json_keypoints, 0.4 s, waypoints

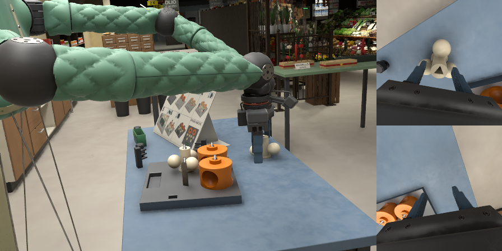R 908 -242 1017, 0 0 -100, 2 -100 0, 62. L 956 243 898, 0 0 -100, -42 -91 0, 62. Base. Camera 870 -1137 1354, -14 95 -27, 99 12 -8
{"right": {"points": [908.1, -241.6, 1137.2, 907.0, -200.4, 1017.2, 909.0, -282.7, 1017.2]}, "left": {"points": [955.7, 242.6, 1018.2, 938.2, 205.2, 898.2, 972.9, 280.0, 898.2]}, "base": [0.0, 0.0, 0.000]}

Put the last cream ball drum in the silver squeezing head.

{"right": {"points": [908.1, -241.4, 1137.2, 907.0, -200.3, 1017.2, 909.0, -282.6, 1017.2]}, "left": {"points": [956.3, 242.9, 1018.3, 951.5, 233.6, 898.4, 960.1, 252.1, 898.3]}, "base": [0.1, 0.0, 0.000]}
